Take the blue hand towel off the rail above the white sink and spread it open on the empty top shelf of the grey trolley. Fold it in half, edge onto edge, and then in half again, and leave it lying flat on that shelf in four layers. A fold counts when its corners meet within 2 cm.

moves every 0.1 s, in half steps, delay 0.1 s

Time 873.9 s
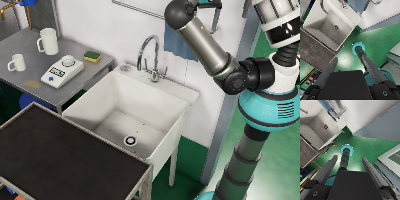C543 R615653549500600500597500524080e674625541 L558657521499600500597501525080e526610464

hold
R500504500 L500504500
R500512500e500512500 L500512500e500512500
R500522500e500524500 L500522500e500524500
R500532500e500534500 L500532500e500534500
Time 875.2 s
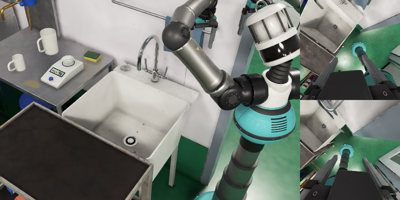C543 R615674549500600500597500524080e675644541 L558679521499600500597501525080e526628464

R500540500e500540500 L500542500e500540500
R500538500e500540500 L500538500e500540500
R500538500e500540500 L500538500e500540500
R500538500e500540500 L500538500e500540500
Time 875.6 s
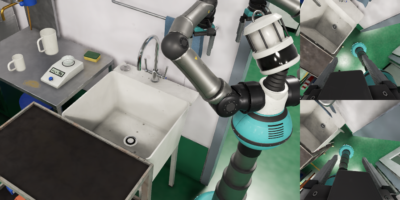C543 R616683549500600500597500524080e675653541 L558687522499600500597501525080e526638464

R500540500e500540500 L500540500e500540500
R500540500e500540500 L500540500e500540500
R500538500e500540500 L500538500e502540499
R500540500e500540500 L500540500e500540500
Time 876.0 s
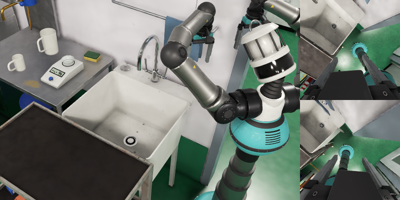C543 R616692549500600500597500524080e675662541 L558696522499600500597501525080e526646464

R500538500e500538500 L500538500e500540500
R500532500e496534497 L500530500e502538499
R500520500e496524497 L500520500e504528500
hold
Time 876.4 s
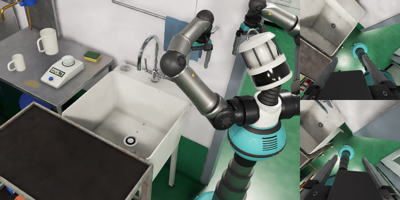C543 R615700549500600500597500524080e675670541 L558704521499600500597501525080e526655464

hold
hold
hold
hold
L498504501500492496500
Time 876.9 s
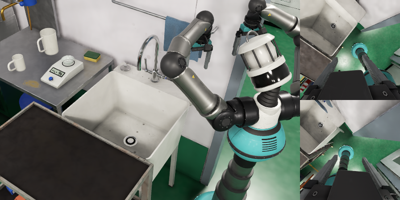C543 R615700549500600500597500524080e675671540 L558704522499600500597501525080e526657464

L495508503500482491495
L487512504499470485500
L483516506501460479495
L479520508501450475500
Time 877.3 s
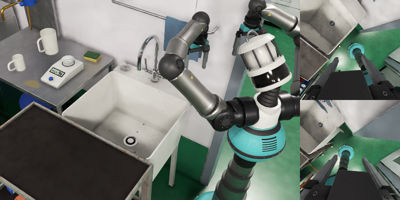C543 R616700549500600500597500524080e675671540 L557706522506600500593495537075e524659463

L478522509498442470500
L481524512496438466500
L481524512495440467497
L483524511492442466500
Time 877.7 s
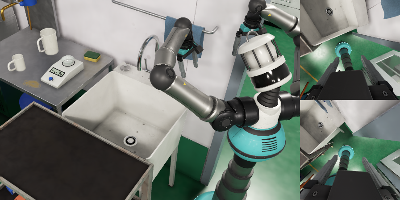C543 R616700549500600500597500524080e675671541 L552711524527596506566477572070e517667457

L486524512488442463500
L488522513486442462500
L489522514483444462500
L491522513483448462500
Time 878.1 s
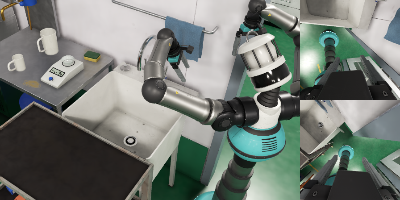C543 R615700549500600500597500524080e675671541 L549716527548586515520473594067e510678452

L493520513480450461500
L496518513479450457500
L496518515476452456500
L496518515473454455500
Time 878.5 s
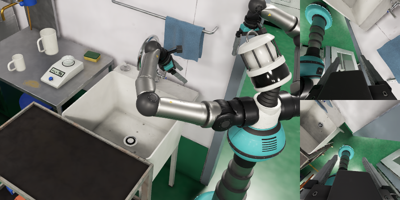C543 R616700549500600500597500524080e675671541 L548720530565572526475488596067e506691448

L497514517472456453500
L498512519471460452500
L498512519471462450500
L500512518470464448500
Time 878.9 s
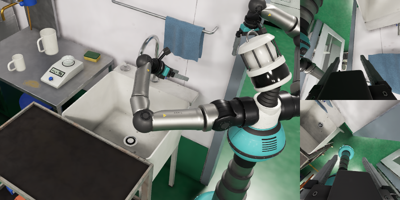C543 R616700548500600500597500524080e675671541 L547724533577553536446522582067e504712447

L500510518470466448500
L498506519467470447500
L497504521466472445500
L498504523468474445500
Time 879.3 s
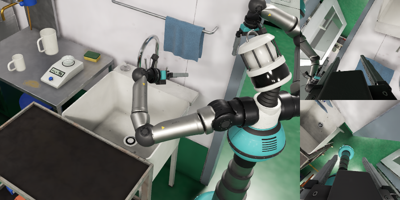C543 R616700548500600500597500524080e675671541 L547726538583531547445562556067e507729446

L497504521468478445500
L497502521467480443500
L496502522468482440500
L496502522470486439500
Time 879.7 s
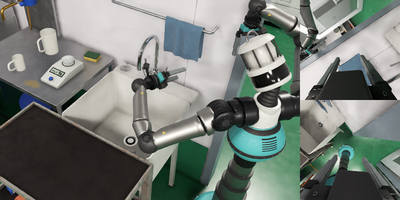C543 R616700549500600500597500524080e675671540 L547726543582508557471591528067e510737444

L494500523470488439500
L494500523470492439500
L494500523470494439500
L493500526471496438500
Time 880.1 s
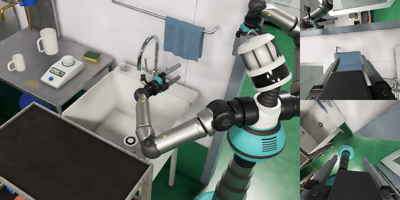C543 R616700549500600500597500524080e675671540 L546727548575486565515599504067e513743443

L492500524471498438500
L490500525472500436500
L490502525474502435500
L490502525475504436500
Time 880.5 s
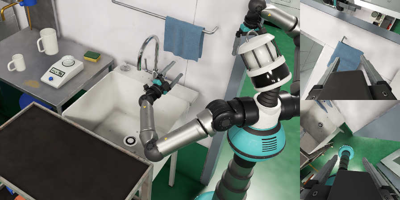C543 R616700549500600500597500524080e675671541 L544727553562468572559579483067e516749444

L492502524475508436500
L493504526479510435500
L493506526479510435500
L494508528479512436500
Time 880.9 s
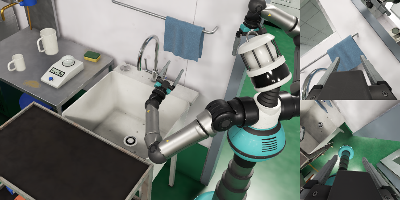C543 R616700548500600500597500524080e675671541 L542727559547455576587536468067e521756446

L494506528481512436500
L496508527481514436500
L498510528483516435500
L499512530485518434500
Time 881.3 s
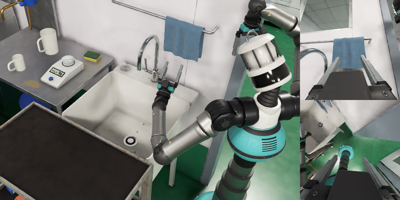C543 R616700549500600500597500524080e675671541 L541728565530448580589485457067e526762450

L501512529486518436500
L504514530486520436500
L506514530488520435500
L509514531488520435500
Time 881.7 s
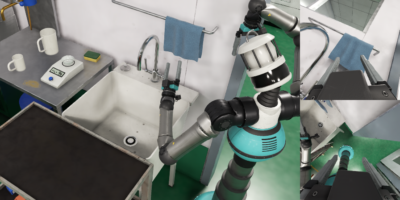C543 R616700549500600500597500524080e675671541 L541731572514446583563440450067e533769454

L516516532488522436500
L518516531488522436500
L518516531488522436500
L519512529492520444500
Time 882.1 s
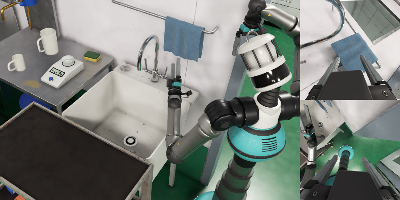C543 R616700549500600500597500524080e675671541 L544735579502450587517415451067e542774460

L517512525492518453500
L511510517494514465500
L507504510496508479500
L503502505499504489500
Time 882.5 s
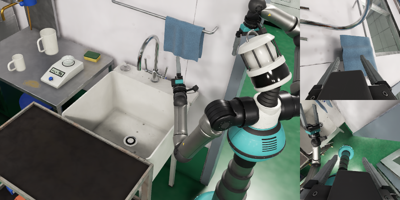C543 R616700549500600500597500524080e675671541 L548737584497456590479413456067e550778464

hold
hold
hold
L502500508
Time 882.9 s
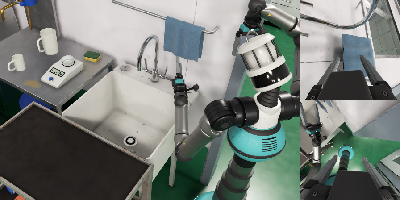C543 R616700549500600500597500524080e675671541 L548737585496456590473414457067e551778465

L504498518
L506496530
L507494541
L507490546
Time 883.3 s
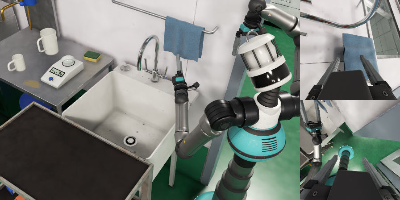C543 R616700549500600500597500524080e675671541 L549737590496456590474414457067e552778469

L506484544
L504482534
L502482521
L498486510
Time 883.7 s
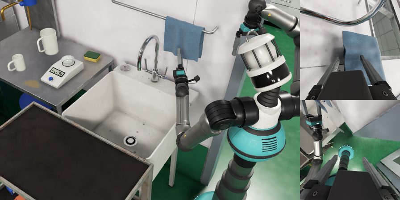C543 R616700549500600500597500524080e675671540 L550733598496456590474414457067e553776478

L497488504
hold
hold
hold
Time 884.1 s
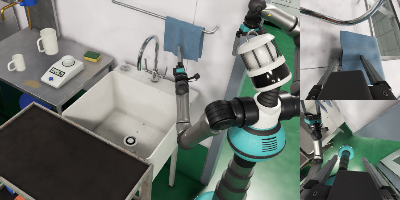C543 R616700549500600500597500524080e675671540 L550731599496456590474414457067e554776480

L500500500500500500460
L500500500500500500460
L500500500500500500460
L500500500500500500460
L500500500498500501490
